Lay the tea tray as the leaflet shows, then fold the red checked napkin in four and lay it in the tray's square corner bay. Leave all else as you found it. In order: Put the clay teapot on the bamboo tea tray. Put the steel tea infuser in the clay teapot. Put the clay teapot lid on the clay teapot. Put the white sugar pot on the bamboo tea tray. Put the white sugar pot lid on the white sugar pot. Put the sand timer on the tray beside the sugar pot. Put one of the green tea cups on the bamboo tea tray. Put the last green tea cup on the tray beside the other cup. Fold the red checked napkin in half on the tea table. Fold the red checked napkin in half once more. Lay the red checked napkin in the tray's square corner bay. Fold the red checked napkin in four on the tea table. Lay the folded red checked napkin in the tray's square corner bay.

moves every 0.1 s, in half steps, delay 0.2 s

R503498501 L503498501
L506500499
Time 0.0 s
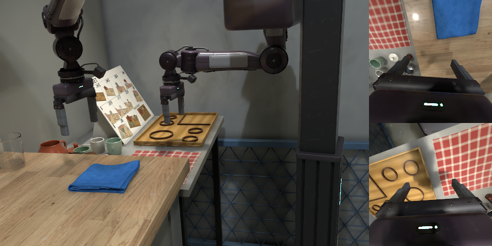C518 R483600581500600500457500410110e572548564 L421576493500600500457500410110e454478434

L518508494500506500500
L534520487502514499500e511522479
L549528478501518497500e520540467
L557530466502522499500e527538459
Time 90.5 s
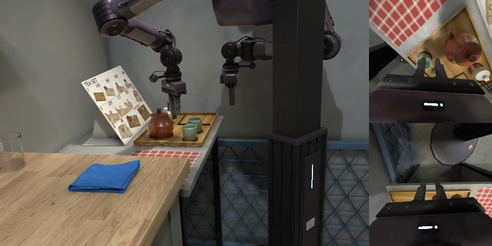C518 R540600619500600500485500401025e624542582 L482600592500600500445500583023e443504540

B493507579
L503498500 B493508579
B494508579
B494507578
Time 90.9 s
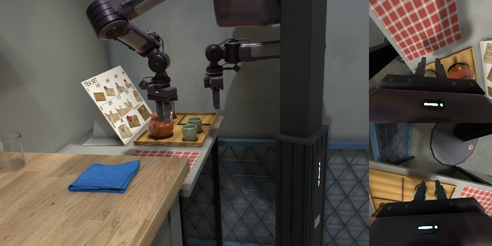C518 R523600607501600500509500400025e614542591 L473600567500600499426500568023e447504507

B494506574
B494506570
B495506566
B495506560
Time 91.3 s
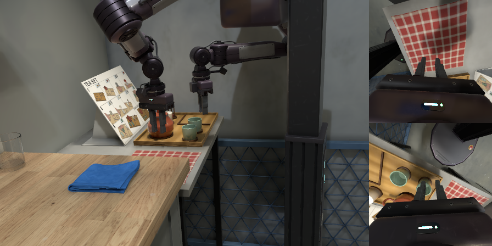C518 R510600591501600500532500405025e601542598 L470600541500600500412500548023e460504476

B496505553
B497505546
B497504538
B498503529
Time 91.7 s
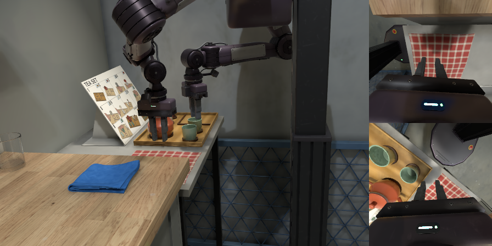C518 R502600577500600500548500413025e591542600 L473600521500600500405500532023e475504454

B499502520
B499501511
hold
hold
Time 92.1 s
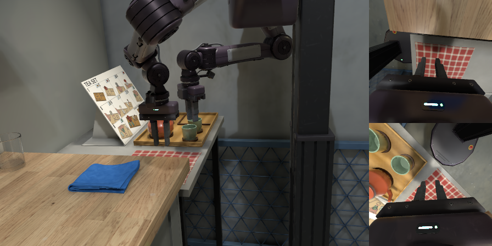C518 R500600571500600500555500417025e585542601 L475600512500600500403500524023e483504445

hold
hold
hold
R490496502500494500500 L490498502
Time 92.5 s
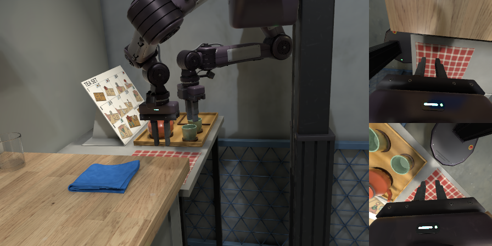C518 R500600571500600500556500417025e585542601 L475600512500600499403500524023e484504444

R472496505500488500500 L475500508
R447510509500478500500 L458510512
R425528514500470500500 L442524516
R415536514500466500500 L432534518
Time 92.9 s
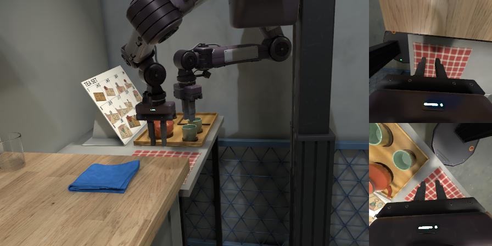C518 R495600571500600500561500421025e582543599 L471600513500600499403500524023e483504445

R413536515500466502500 L429536519500502500500
R413534515499466502500 L427534520
R415532514498464500500 L427532520
R414528517500464502500 L429528519
